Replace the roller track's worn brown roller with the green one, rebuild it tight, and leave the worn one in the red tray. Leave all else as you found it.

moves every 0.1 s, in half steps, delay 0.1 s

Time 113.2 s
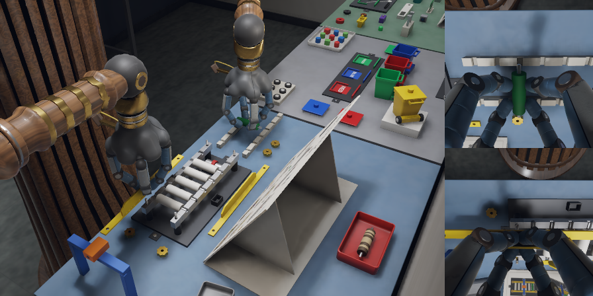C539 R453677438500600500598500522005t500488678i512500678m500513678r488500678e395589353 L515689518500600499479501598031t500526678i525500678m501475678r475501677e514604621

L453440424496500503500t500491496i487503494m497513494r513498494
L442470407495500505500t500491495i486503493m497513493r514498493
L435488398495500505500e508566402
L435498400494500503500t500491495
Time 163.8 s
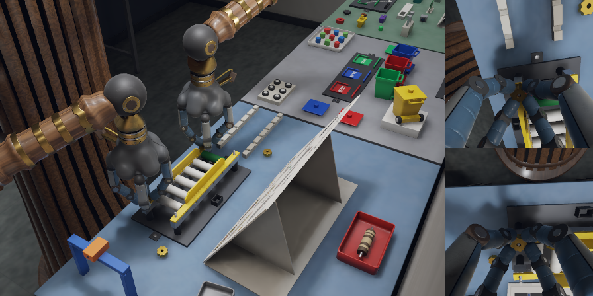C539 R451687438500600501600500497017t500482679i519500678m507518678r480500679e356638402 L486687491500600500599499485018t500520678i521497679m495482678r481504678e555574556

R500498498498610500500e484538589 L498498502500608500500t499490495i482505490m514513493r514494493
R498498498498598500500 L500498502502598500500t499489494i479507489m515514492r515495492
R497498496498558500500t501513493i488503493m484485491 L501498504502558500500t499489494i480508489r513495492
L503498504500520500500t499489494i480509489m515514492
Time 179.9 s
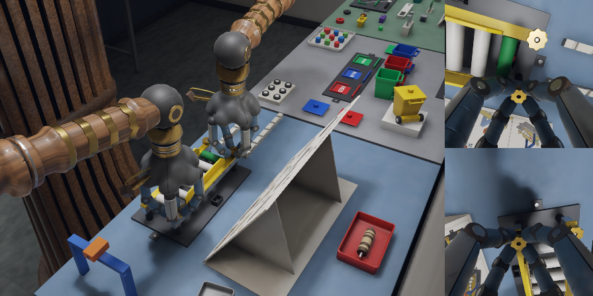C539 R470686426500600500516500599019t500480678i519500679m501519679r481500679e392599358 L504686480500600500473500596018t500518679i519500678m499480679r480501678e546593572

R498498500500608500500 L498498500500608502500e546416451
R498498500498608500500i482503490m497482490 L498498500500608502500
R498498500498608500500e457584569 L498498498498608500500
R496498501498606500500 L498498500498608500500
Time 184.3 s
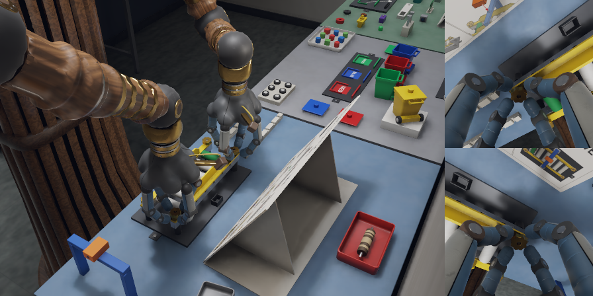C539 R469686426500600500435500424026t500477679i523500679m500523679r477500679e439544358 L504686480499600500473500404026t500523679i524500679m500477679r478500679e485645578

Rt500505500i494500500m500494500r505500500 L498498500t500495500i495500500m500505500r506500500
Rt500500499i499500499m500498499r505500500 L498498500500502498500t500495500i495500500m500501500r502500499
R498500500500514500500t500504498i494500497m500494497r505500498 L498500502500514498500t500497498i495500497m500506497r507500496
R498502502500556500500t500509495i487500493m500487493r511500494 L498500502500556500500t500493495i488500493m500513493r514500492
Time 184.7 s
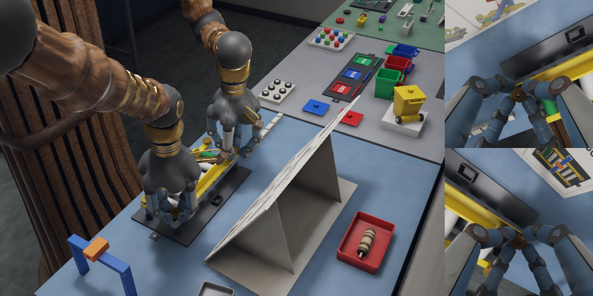C539 R469686426500600500434500425023t500478680i522500680m500520680r480500680e438544357 L504686480500600500471500404022t500519680i521500680m500478680r480500680e487644578

R500500500500594500500t500513493i482500490m500482490r515500490 L498500502500594500500t500488492i483500489m500519489r520500489
R498500500500606500500t500513493i481501489m499481489r517499490 L500498500498608500500i483501490e604442520
R498500500500608498500r517498490 L500498500498608502500m501517490r518498490
R498498500500608498500 L498498500498608502500i484502491m502517491
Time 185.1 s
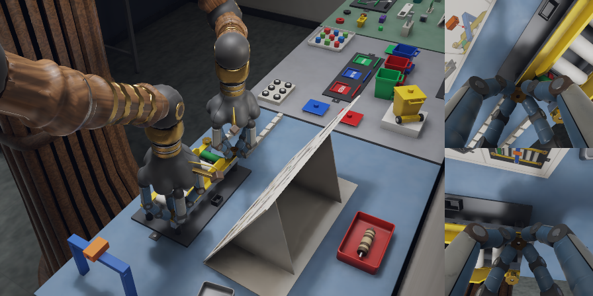C539 R470686426500600500400500495019t500481678i519499679m501519679r481501678e424559352 L504687480500600501411500453019t500518678i519499678m499480678r481501679e507633582

R498498502500608500500i482502491m498482490 L498496500498610500500e599424500
R498498502498608500500 L498498500498610500500i484503491m503517491
R498498500498608500500 L500498500500608502500
R498498500500608500500 L498496500500608502500e582416480
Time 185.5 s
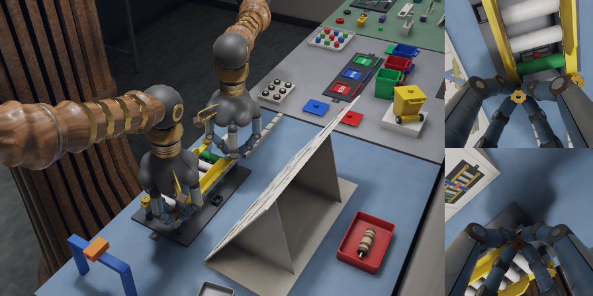C539 R470686426500600500430500571019t500480678i519499679m500519679r481501678e409576351 L504687480501600501406500535019t500519678i519499678m499481678r481501679e527616581

R498498500500608500500e436586519 L498496500498608502500
R498498500498608500500 L498498500498608502500r518497490
R498498500498608500500i482502490r517497491 L498498500498610502500
R498500500498608498500 L498498500500610502500
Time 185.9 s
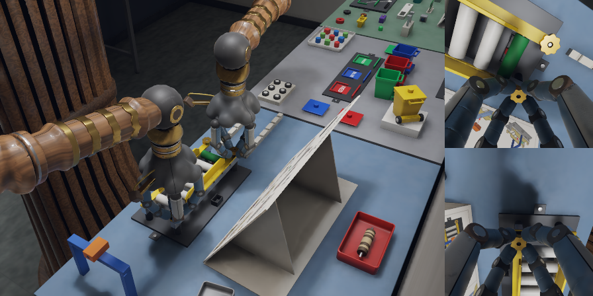C539 R470686426499600500495499600019t500481678i519500679m500519679r481501678e395595356 L504687480501600500454500589019t500519678i519500678m499481678r481501679e543598575

R498500500498608498500 L498496500500608500500e552414452
R498498500500606500500 L496496501500606500500
R498498500500606500500 L496498501500608502500
R498498500498608500500 L498498500500608502500e533418447
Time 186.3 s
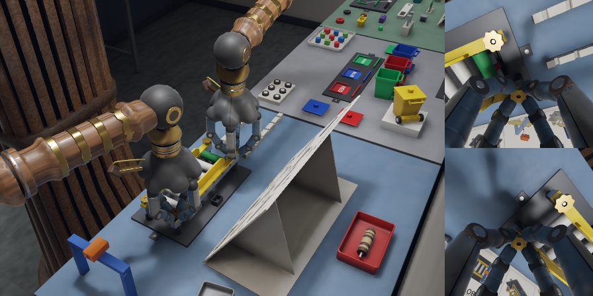C539 R470686426500600501571500571019t500481678i519500679m500519679r481501678e383613367 L504687480501600500535500594019t500519678i519500678m500481678r481501679e552580564

R498500502498608500500 L496496501500608502500
R498498500498608500500 L496496501500608502500
R498498500498608500500 L496498501500608500500e515424437
R496500503498608500500e474572599 L496498501500608500500
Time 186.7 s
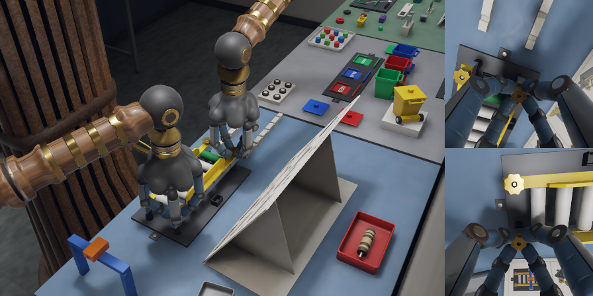C539 R470687426500600501600500494019t500481678i519500679m500519679r481501678e375630385 L504687480500600500593500536019t500519678i520500678m500481678r481501679e557562551

R496498503498608500500 L498496502500608500500
R498498500498608500500 L498498502500608502500t500489494i484503491m502515491r517493490
R498500502498606500500i482503489r517496490 L496498503502608502500i485504492r517488491
R498498502498606500500 L496498503502608500500i484504491m502517490r517483490e488430419
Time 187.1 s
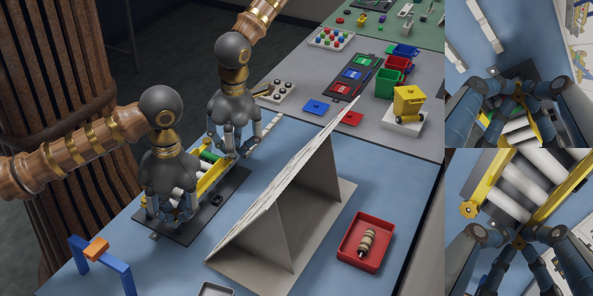C539 R470687426500600501554501416019t500480678i519500679m500519679r481500678e370643408 L504687480500600500584500446019t500518678i520501678m501480678r483506678e558547536

R496498503498608500500t500508496i488502494m499488494r511498494 L496498503500608500500t500493496i489501494m500512494r511494494
R496498501498608500500t500502499i497500499m500497499r503500499 L498496502500608500500t500498499i497499499m498503499r503500499
R498498502498580500500t500499500i501500500m500501500r499500500 L499496504500580500500t500501500i500498500m497500500r499502500
R498498502500496500500t500499500i501500500m500501500r498500500e507502505 L498496502500496500500t500502500i501499500m498499500r498501500
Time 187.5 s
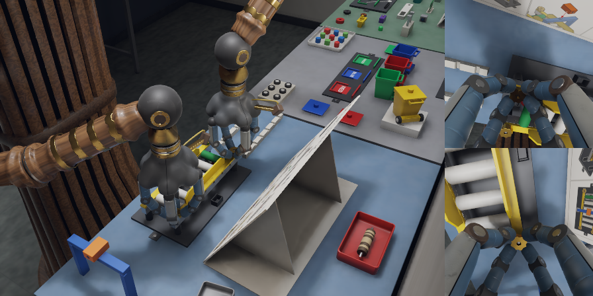C539 R470686426500600500482500402021t500479679i521499680m500520680r480501679e371650424 L504687480500600500525500403021t500520679i521500679m501479679r482508678e554535521

R498498502500422500500t500498499i502500499m500502499r498500499e503486453 L498496502500422500500t500502499i501500499m500498499r498500499
R500498502498394500500t500498499i502500499m500502499r498500499 L500498502500394500500t500502500i501500499m500498500r497500500
R500498502500390500500t500494499i507500499m500508499r494500500 L500500502500392500500t500506500i506499499m500494500r492498500
R498498500502392500500t500494500m500509499r494500500 L498500502500392500500t500507500i507499500m499495500r492495501e510566571
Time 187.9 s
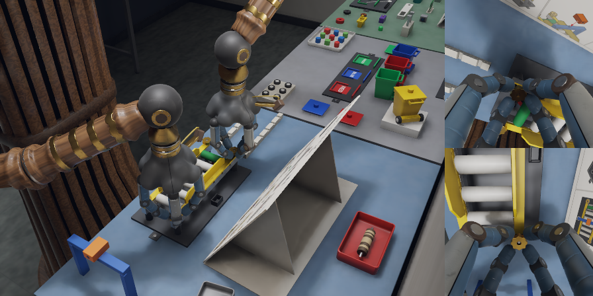C539 R470686426499600500550500414028t500476678i524500679m500523679r477500678e371644409 L504686480500600500581500442028t500523678i524500678m501476679r478507678e558546536

R498500500502392500500t500496500i505500500m500506500 L498500500500392500500t500505500i504500500r494494501
R498500500502392500500t500499501m500502501 L498500500500392500500i501500501
R498498502502392500500r499500501 L498500502500392500500r498497500e493572562
R497500505502392500500e524434412 L498500502500392498500
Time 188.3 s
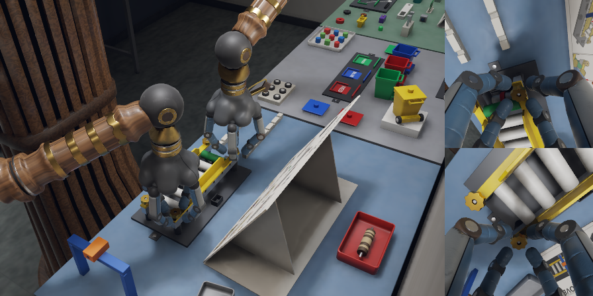C539 R470686426499600499595500469038t500472679i527501678m500529679r472500678e375631387 L504686480499600500599501512036t500528678i528500679m500472678r473501679e557562551

R498500500502392500500 L498500502500392498500r499499500
R498498500502392500500 L498500502500392500500
R498498502502392500500 L498498500500392500500e473576552
R498498500502392500500 L498500500500392500500
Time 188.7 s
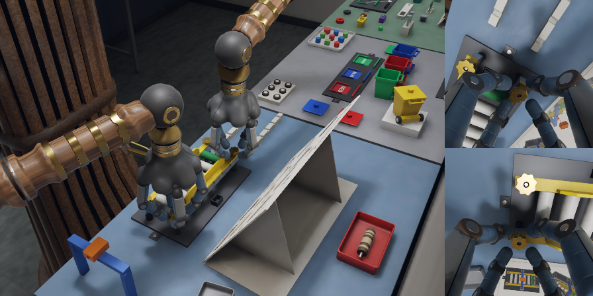C539 R470686426500600499586501551037t500472679i529500678m500529679r472500679e383614369 L504686480499600500558501582035t500528678i528500679m501474678r472500679e553579565

R498498500502394500500 L498502500500394498500m500498501
R498498500502394500500 L498500500502394498500e459578538
R496500503502392502500 L498498500500392500500
R496500503500392500500 L498500500500392500500
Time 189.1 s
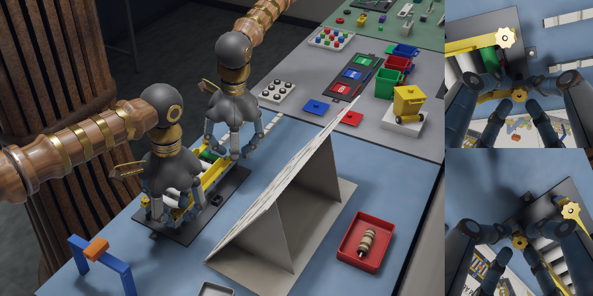C539 R470686426500600500521500598036t500472679i529500678m500527679r472500679e395596357 L504686480499600500478500598037t500528678i528500679m500472679r472500679e543597575

R498498502502392500500 L498500502500392498500e443580528
R498498500502392500500 L498500502502392498500
R498498498500392500500 L498498500502394498500
R498498498500392500500 L498500500500394498500i502499500
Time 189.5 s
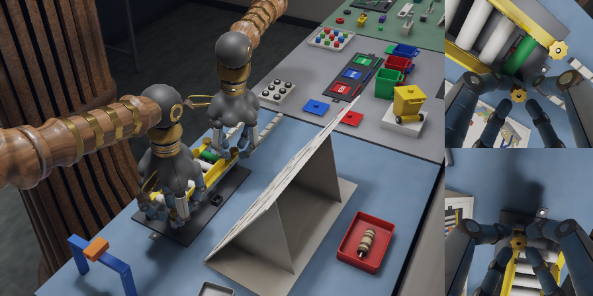C539 R469686426500600500441500581037t500472679i529500678m500528679r472500679e409577351 L504686480499600500413499549037t500528678i527501679m500472679r472500679e528615581

R498498500502392500500 L498500500500392498500e417576510
R498498502500394500500 L496500501500392500500
R499500504500394502500e566430509 L496500501502392498500
R500498502500392502500 L498500502502392498500
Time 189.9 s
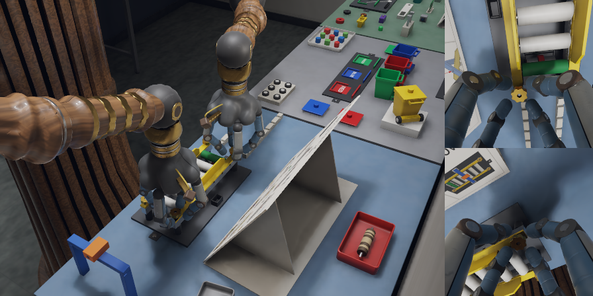C539 R469686426500600500400500500037t500472679i529500678m500528679r473500679e423560352 L504686480499600500409499458037t500528678i528500679m500472679r472500679e508632583

R500498500500392500500t500505500i497500501m500496500r504500500 L498500500502392498500t500497500i497500500m500504500r503500500e407560483
R498500500500392500500t500506500i496500501m500495500r505500500 L498500500502394498500t500496500i496500500m500505500r504500500
R498500500502406500500t500506500i495500500m500494500r506500500 L498500500502408498500t500496500i496500500m500505500r505500500
R498498500502448500500t500506500i494500500m500494500r506500500 L498500500500448498500t500496500i495500500m500506500r505500500
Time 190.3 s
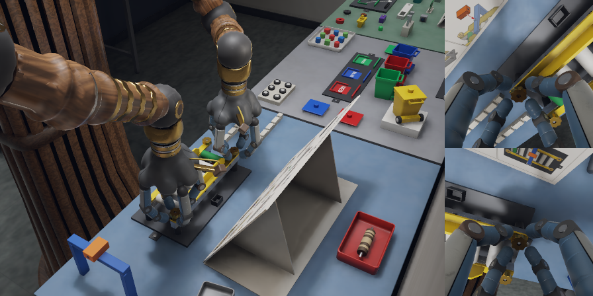C539 R470687426500600500425500434028t500477679i526500680m500525679r476500679e437546357 L504686480499600500459499409031t500525678i526500679m500475679r474500679e487644579

Rt500506500i494500500m500494500r506500500 Lt500496500i495500500m500506500r505500500
Rt500504500i494500500m500494500r506500500 L496500501t500496500i495500500m500506499r505500500
Rt500503499i497500499m500497499r503500499 Lt500496500i495500500m500501499r501500500
R498500500500514500500t500507496i491500495m500490495r509500495 L498500500500514500500t500500501i499500499m499503498r502500499
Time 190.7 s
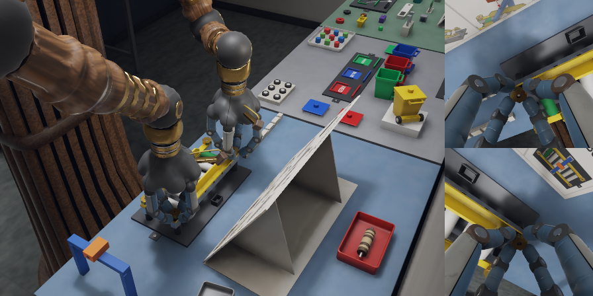C539 R470686426500600500435501424022t500480680i522500680m500521681r480500681e438544357 L504686480500600500472500404023t500521679i521500679m501479680r479500679e485645578

R498502500500556500500t500512493i485500491m500484490r516500490 L498500500500556500500t500496498i492500496m499510495r508500496
R498500500498594500500t500514492i481500489m500480488r519500488 L498500502500594500500t500492495i486500492m500517492r515500492e590456520
R498498500500606500500i482501490m498481489r518499489 L498500500500606500500t500489493i482500490m501520489r518500490
R498498500500608500500i483502490 L498498500500608500500m501518490r517499491
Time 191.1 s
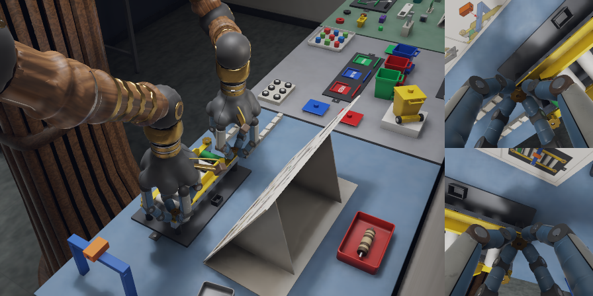C539 R470687426500600500403500474018t500482679i520499679m502520679r482501679e427556353 L504687480500600501423501437019t500519678i519499678m499481679r481501678e502637582

R498498500500608500500r517498490 L498498500498608502500i484501491e600428508
R498498500500608500500 L498498500498608502500m502518490r516498491
R498498500498608500500 L498498500498608502500t500491495m503518490
R496498501498608500500 L498498500498608502500r517497491e585422488
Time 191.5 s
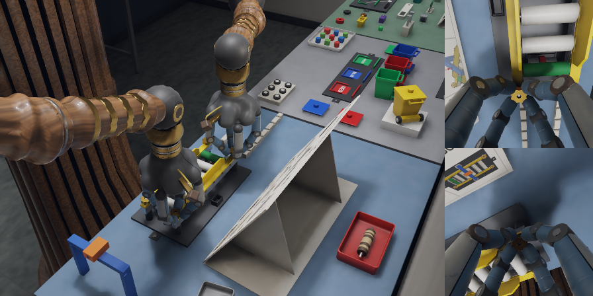C539 R470687426500600500416500555018t500482679i520499679m501520679r481501679e412573351 L504687480501600500401500515019t500519678i519499678m498481678r481502678e523620582

R496498501500608500500 L498498500500606502500
R496498501500608500500i483503491r518497490 L498498500500606502500
R496498503498608500500 L498498500498608502500e569416472
R496498503498608500500 L498498502498608502500
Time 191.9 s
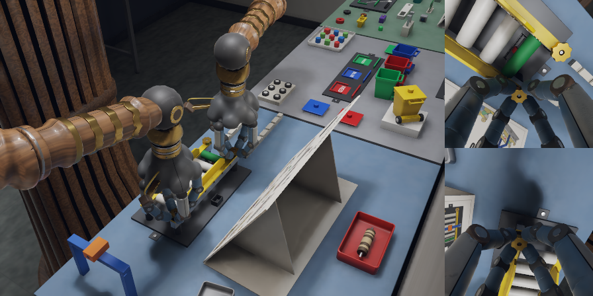C539 R470687426500600501475499597019t500482679i520500678m500520679r481501679e398591355 L504687480500600500436500577019t500519678i519500678m499481678r481501678e539602577

R496498503500606500500 L498498502500608500500
R498498502500608500500i484503491m494481489 L498498500500608500500e550416455
R498498502498608500500m489481489 L498498500500608502500i484502491m504517491
R498498502498608500500 L498498502500608502500m509517491r516496491
